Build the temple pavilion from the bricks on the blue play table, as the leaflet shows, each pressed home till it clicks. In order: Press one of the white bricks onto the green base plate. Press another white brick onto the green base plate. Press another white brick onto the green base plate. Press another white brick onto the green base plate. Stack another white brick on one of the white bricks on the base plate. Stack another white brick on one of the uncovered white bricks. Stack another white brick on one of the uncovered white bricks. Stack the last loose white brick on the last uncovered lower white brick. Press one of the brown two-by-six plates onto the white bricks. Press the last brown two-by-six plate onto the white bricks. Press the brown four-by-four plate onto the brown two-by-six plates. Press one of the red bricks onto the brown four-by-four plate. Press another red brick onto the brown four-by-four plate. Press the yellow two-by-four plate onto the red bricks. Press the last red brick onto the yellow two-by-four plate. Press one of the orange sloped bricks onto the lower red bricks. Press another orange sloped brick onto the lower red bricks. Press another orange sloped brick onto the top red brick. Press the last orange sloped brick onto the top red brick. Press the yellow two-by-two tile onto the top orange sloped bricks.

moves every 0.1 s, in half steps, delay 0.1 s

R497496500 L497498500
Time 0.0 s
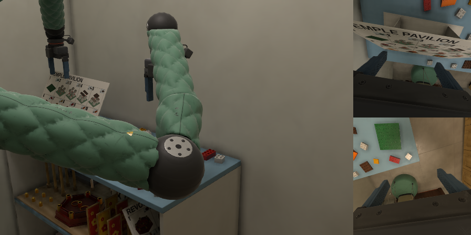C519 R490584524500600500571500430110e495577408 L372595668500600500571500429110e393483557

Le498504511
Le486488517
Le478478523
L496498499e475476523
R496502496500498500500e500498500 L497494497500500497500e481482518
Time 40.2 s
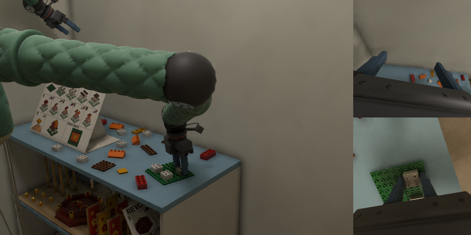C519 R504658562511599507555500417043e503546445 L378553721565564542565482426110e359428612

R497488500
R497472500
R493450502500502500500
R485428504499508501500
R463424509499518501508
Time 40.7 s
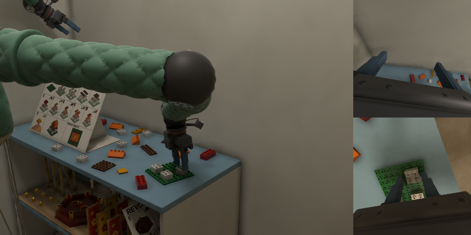C519 R503652562511599507554500416042e503545444 L378553721565564542565482426110e359428612

R435438518499528501500e510488524
R410458527499536504500e519490546
R397482531499538504500
R392496534499540504500
R390506533499540504500
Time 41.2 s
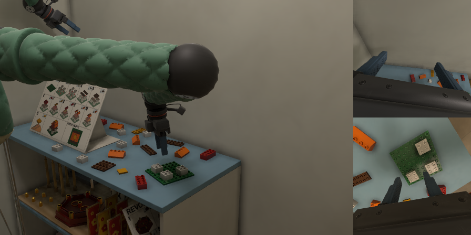C519 R484641568509599503529500404050e505542449 L378553721565564542565482426110e359427612

R390506533499540504500e527516587
R392508531499538504500e524518593
R389508534500540506500e521524596
R389508534501540504500e515534599
R390506533501540504500e513532599
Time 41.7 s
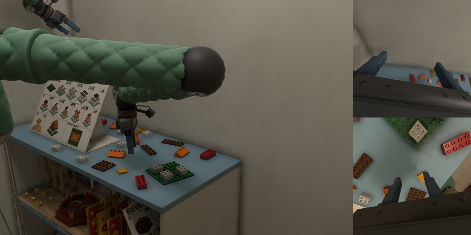C519 R456643576506600500494500400050e511547471 L378553721565564542565482426110e359427612

R387508533501540504500
R389508534501540504500
R392508531501540504500
R393508533501540504500e493550605
R396510533501538504500e489550603
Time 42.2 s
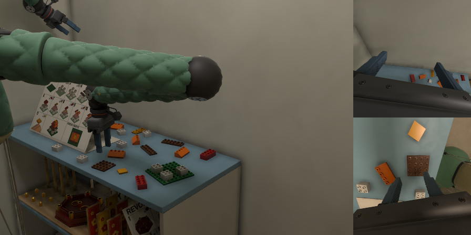C519 R429646585502600499460500409050e513558497 L378553721565564542565482426110e359427611

R408512528501532504500e483550589
R425514522503522503500e483544570
R445514516501514501500
R465512510
R482508504
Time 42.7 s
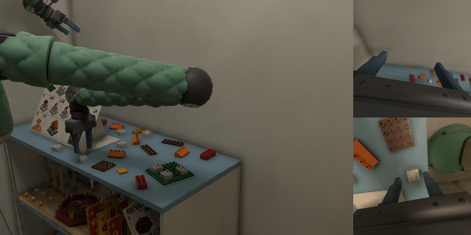C519 R410650591500600500441500419050e509569519 L378553721565564542565482426110e359427611

R492504500
hold
hold
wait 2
R499498501
R499500501
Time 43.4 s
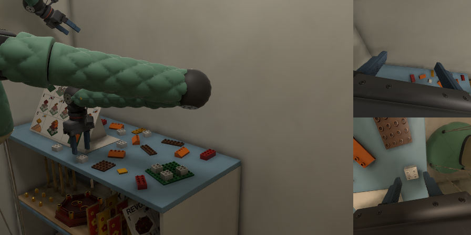C519 R408651591500600500441500419050e508571521 L378553721565564542565482426110e359427611

hold
hold
hold
R497508500
R497520500
R499532499
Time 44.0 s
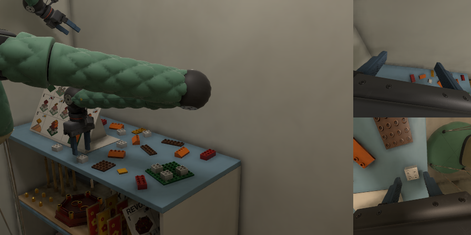C519 R408652592500600500441500419050e508571521 L378553721565564542565482426110e359427611

R500532500
R497526500
R497518500
R497508500
hold
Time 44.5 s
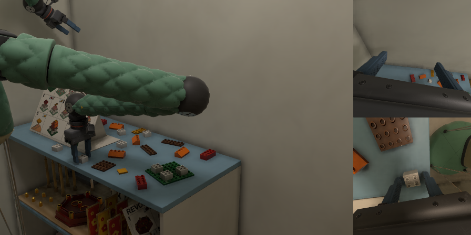C519 R409659592500600500441500419050e507576521 L378553721565564542565482426110e359427611

hold
R497498500500500500460
R497498500500500500460
R497498500501500499460
R497498500501500499464
hold
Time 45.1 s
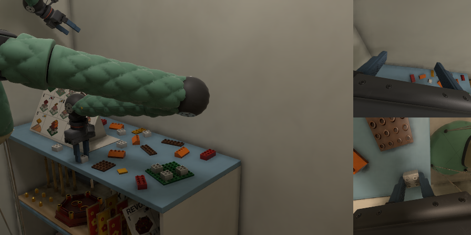C519 R409659592500600500441500419031e507576520 L378553721565564542565482426110e359427611

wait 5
R501484499
R510470498
R535460492500504500500e516458463
R562460488500508500500
R585468482500510500500
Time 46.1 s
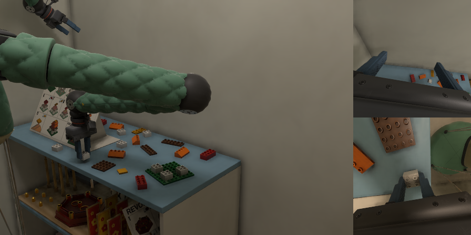C519 R412655591500600500440501420030e509572517 L378553721565564542565482426110e359427611

R597476480500512500500
R604484479499512499500
R606488480499512499500e506462405
R609492480500514500500e500462408
R606492480500514500500
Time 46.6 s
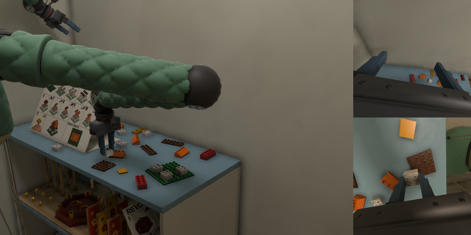C519 R434650587500600500433500425030e512561492 L378553721565564542565482426110e359427611

R603492480500512500500
R604490479499512499500
R607490479500514497500
R609490480500514497500
R607494479500514500500e489484448
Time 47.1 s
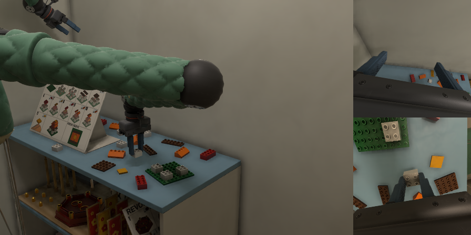C519 R465648581500600500424500435030e510555470 L378553721565564542565482426110e359427612

R603498480500512500500e491486458
R594506480500512500500e492490468
R582514485501510499500
R558524489
R532532492499502499500
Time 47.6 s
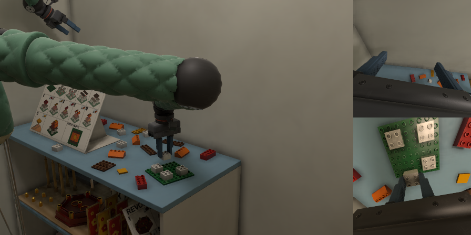C519 R490649576499600500417500444030e508552458 L378553721565564542565482426110e359428612

R513528498
R501520499
R497508500
hold
R497498500
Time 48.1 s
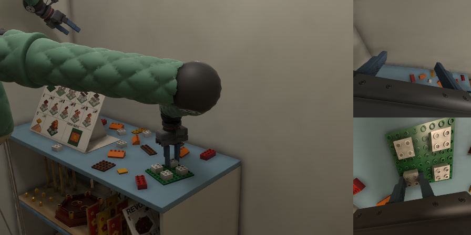C519 R495656575500600500417500444030e508554459 L378553721565564542565482426110e359427612

hold
R497496500
R493484502
R486474506
R462476519
R435486535503500500500
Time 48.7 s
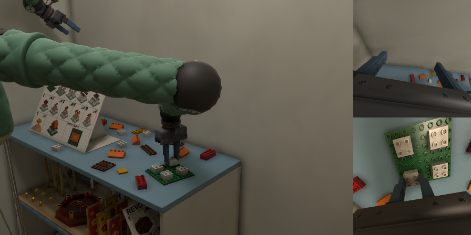C519 R494654576500600500417500444030e508553459 L378553721565564542565482426110e359427612

R410496549e516510569
R403502554501500501500
R400506554
R409512548501500501500
R426516539
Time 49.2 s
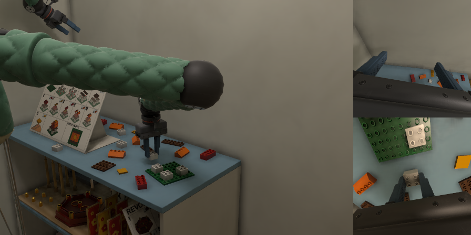C519 R474653587499600501417500444030e511556474 L378553721565564542565482426110e359427612

R448520525
R470520513
R486516506501500501518e500510520
R497510500
hold
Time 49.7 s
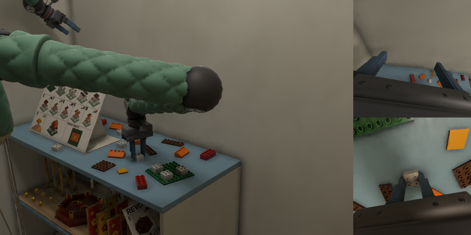C519 R462658593499600502417500444031e512561484 L378553721565564542565482426110e359427611

hold
hold
hold
R497486500
R497474500
R497460500499500499505
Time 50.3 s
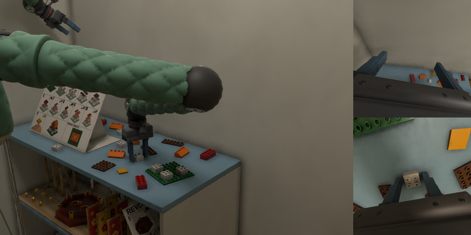C519 R462659593499600502417500444048e512561484 L378553721565564542565482426110e359427611

R497454500
R497458500497500497500
R499472501
R499490501499500499497
R499502501499500499500
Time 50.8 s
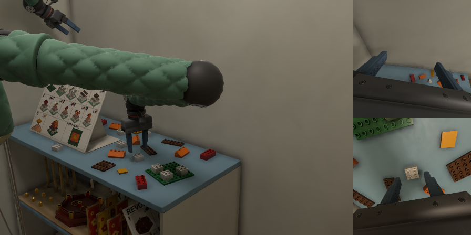C519 R462650593500600501417500444053e512558484 L378553721565564542565482426110e359427611

R497506500
hold
hold
hold
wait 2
R497508500
